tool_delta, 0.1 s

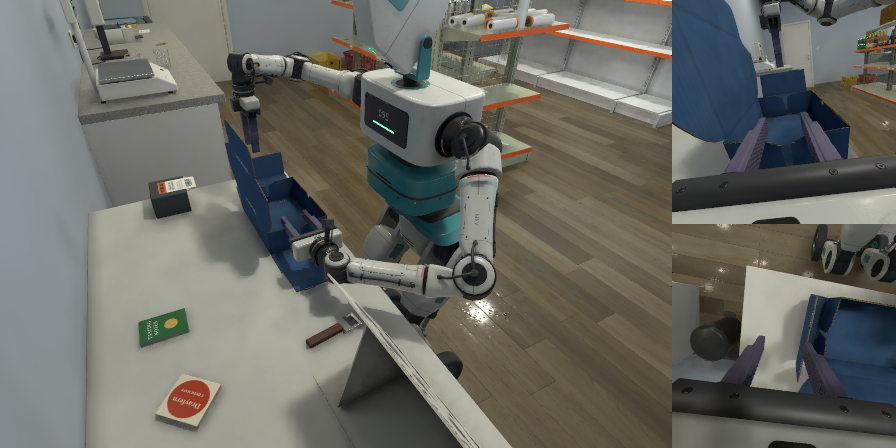R -285 567 1256, 0 100 0, 47 0 -88, 62. L -125 653 948, -46 6 88, 89 0 46, 54. Base. Camera 1522, -1 58 81, 100 1 0

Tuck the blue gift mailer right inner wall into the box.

R501484526501500500500 L497500500500500500501
